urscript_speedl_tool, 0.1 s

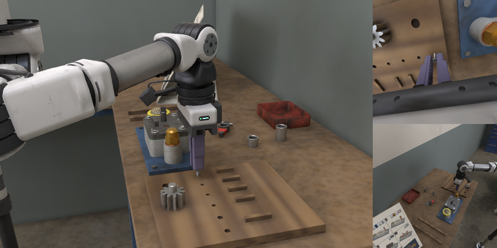R 9 336 672, 0 100 0, -23 0 97, 10. Base. Camera 383, -1 36 93, 100 3 0

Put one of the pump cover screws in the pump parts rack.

speedl(in_tool([0.000, -0.001, 0.016, 0.00, 0.00, 0.00]), a=5)
rq_move(255)
set_base([0.000, 0.000, 0.00])
